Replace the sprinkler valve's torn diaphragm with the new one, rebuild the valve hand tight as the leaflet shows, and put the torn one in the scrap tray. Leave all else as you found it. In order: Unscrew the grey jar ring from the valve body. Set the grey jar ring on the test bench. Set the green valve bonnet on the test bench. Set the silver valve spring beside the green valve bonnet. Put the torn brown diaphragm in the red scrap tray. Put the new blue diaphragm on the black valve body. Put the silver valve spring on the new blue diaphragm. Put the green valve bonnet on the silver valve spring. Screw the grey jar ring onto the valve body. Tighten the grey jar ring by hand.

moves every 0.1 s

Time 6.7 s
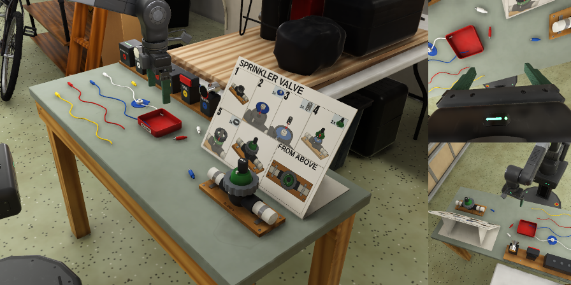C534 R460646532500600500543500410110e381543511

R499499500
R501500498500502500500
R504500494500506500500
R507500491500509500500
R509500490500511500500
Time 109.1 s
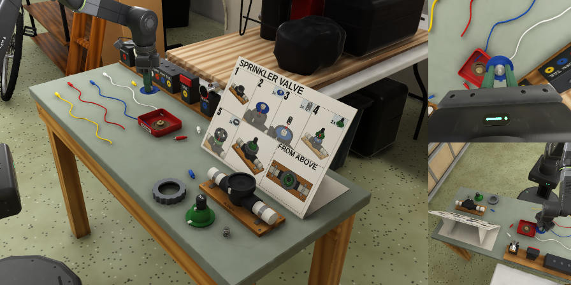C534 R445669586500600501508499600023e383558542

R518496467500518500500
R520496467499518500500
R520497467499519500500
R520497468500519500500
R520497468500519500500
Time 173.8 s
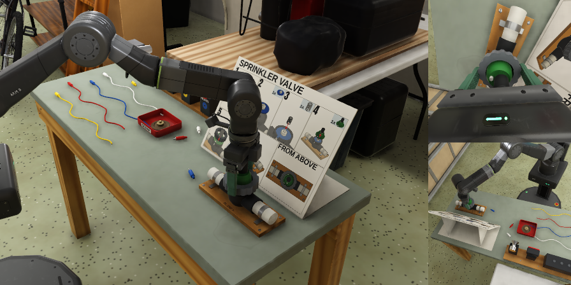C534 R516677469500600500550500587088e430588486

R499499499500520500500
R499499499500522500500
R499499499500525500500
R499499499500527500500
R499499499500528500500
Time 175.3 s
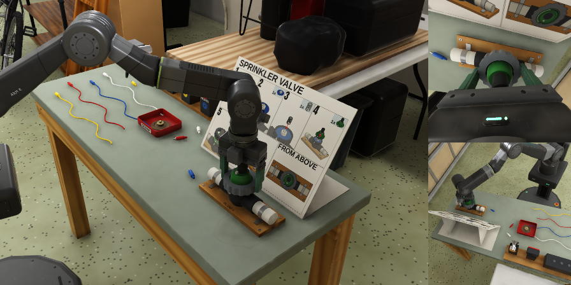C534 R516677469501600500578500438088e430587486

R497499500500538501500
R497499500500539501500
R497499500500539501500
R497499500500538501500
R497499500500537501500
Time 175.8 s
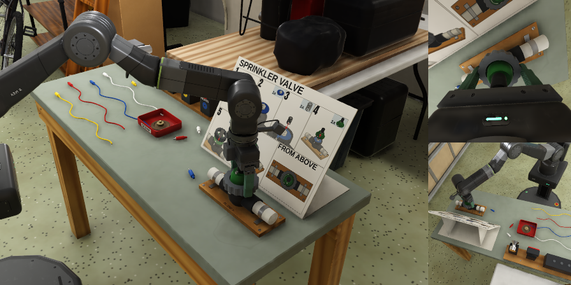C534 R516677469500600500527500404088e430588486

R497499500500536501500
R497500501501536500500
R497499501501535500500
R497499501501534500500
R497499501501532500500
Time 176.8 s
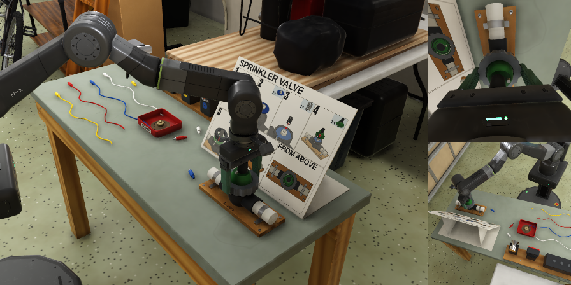C534 R516677469500600500419500441088e430588486

R497499502501521500500
R497499502501518500500
R497499502501511500500
hold
hold
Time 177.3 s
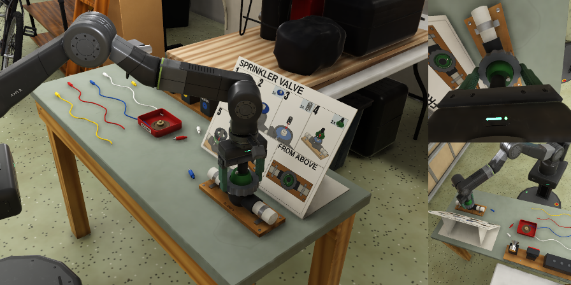C534 R516677469500600500409500459088e430588486

R497499502500506500500
R497499502500512500500
R498499502500514500500
R498499502500513500500
R498499502500508500500
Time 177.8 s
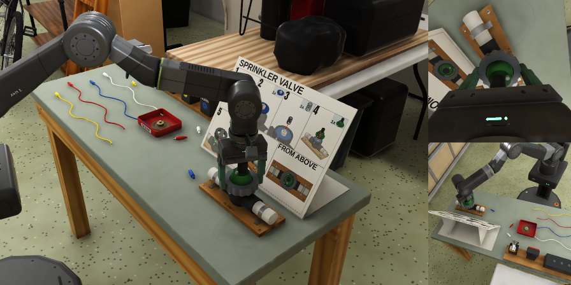C534 R516678469500600500402500478088e430588486

hold
hold
R498499502501506500500
R497499502501512500500
R498499501500514500500
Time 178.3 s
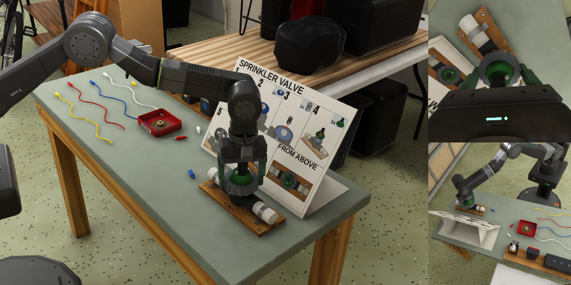C534 R516678469500600500401500490088e430588486

R498499501500513500500
R498499501500508500500
hold
hold
R498499502500506500500
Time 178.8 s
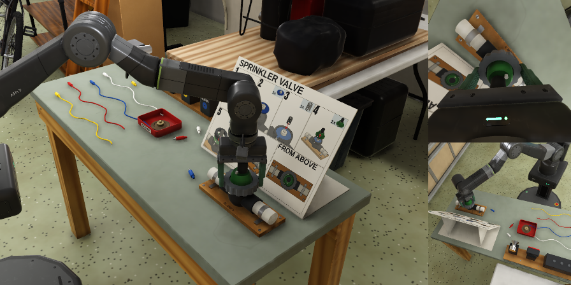C534 R516678469500600500400500500088e430588486

R498499502500512500500
R498499502500514500500
R498499502501513500500
R498499501501509500500
hold
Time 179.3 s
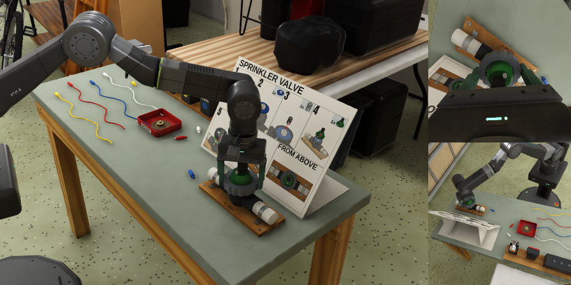C534 R516678469501600500402501520088e430588486

hold
R498499501500506501500
R498499501500511501500
R498499501500514501500
R498499501500514500500
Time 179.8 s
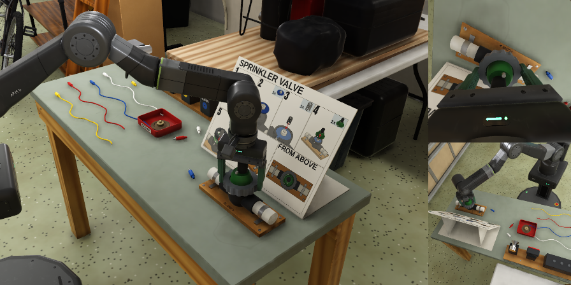C534 R516678469500600500407500536088e430588486

hold
R498499501500503500500
hold
hold
R498499501500507501500
R498499502500513501500
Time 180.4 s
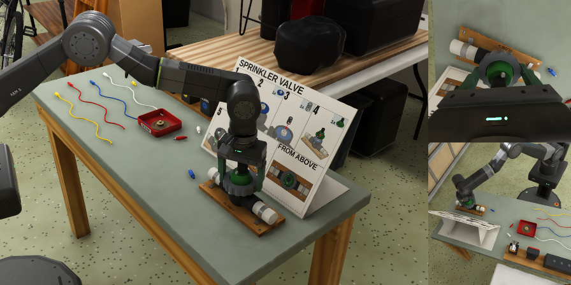C534 R516678469501600500409501541088e430588486

R498499502501515501500
R498499502501515500500
R498499501501512500500
hold
hold
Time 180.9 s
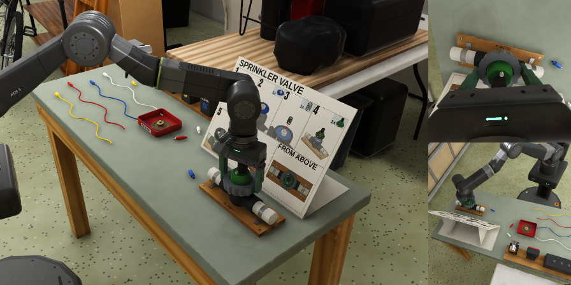C534 R516678469501600500416501555088e430587486

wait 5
R498498501500504501500
R498497501500503501500
R498496501500501500500
R498495501501500500500
hold
hold
R498496501
R498497501500500501522
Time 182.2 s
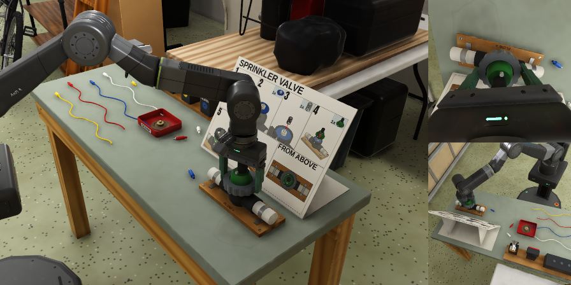C534 R516678469501600500416500555088e430587486

hold
hold
hold
hold
hold
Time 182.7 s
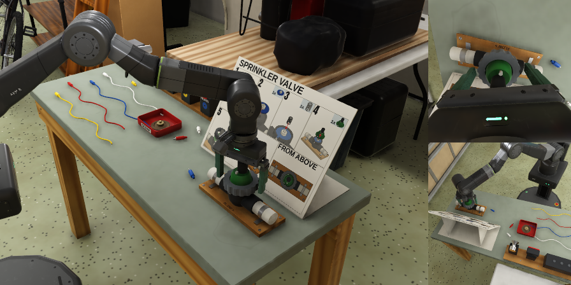C534 R516677469500600500416500555110e430587486

hold
hold
hold
R499495501
R500490501
R500484501
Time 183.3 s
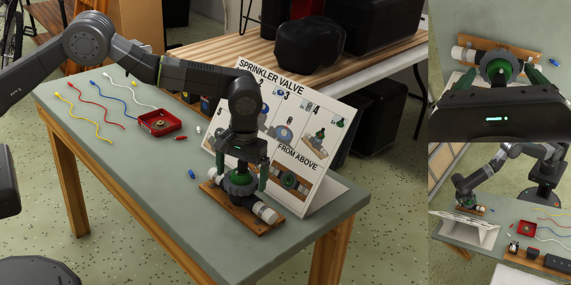C534 R516675469500600500416500555110e430587486

R499481500
R499476500
R499471500
R499465500
R497463500
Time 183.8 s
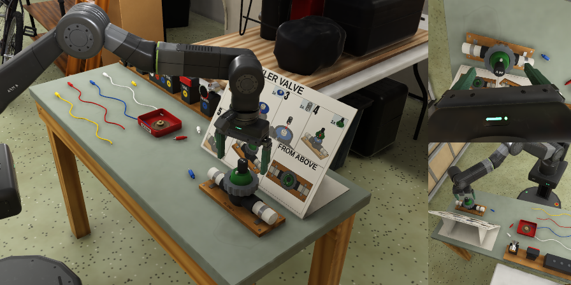C534 R516660469500600500416500555110e427583486

R492463503500496500500
R484467507500491500500
R476476511500487500500
R470486514500484500500
R468492514500482500500
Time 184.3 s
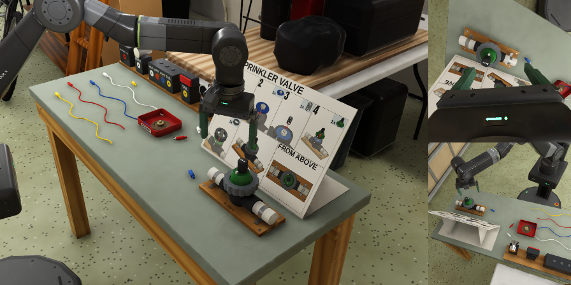C534 R506648474500600500407500536110e418569488

R468493513500481500500
R469493514500482500500
R470494515500483500500
R472494514500484500500
R475495512500486500500
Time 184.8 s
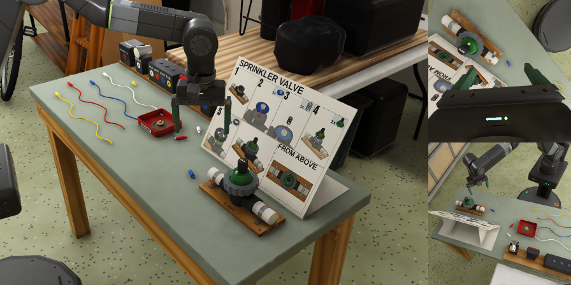C534 R492645480500600500400500507110e405555491

R480496510500489500500
R483497507500491501500
R487498505500493501500
R491498504500495500500
hold
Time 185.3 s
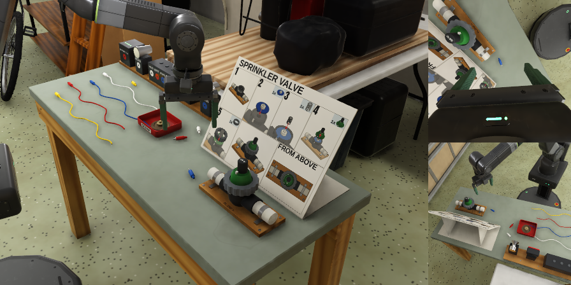C534 R484644484500600500400500491110e399550493

R498498501500499500500
R499499500
hold
hold
hold
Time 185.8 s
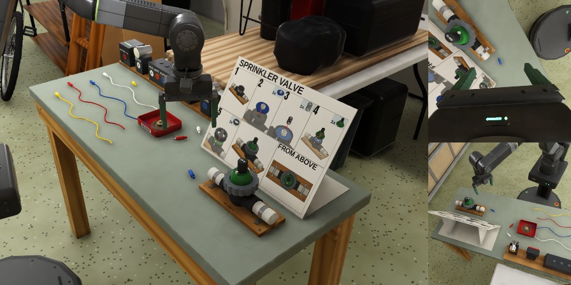C534 R484644484500600500400500490110e398550493

hold
hold
hold
hold
hold
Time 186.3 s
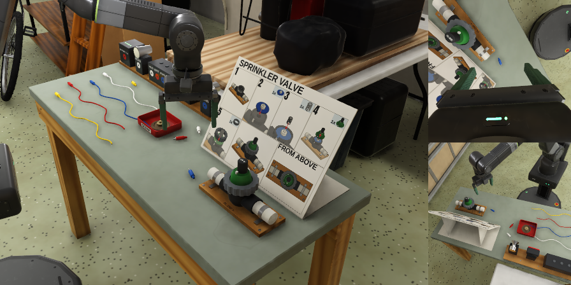C534 R484644484500600500400500490110e398550493

done
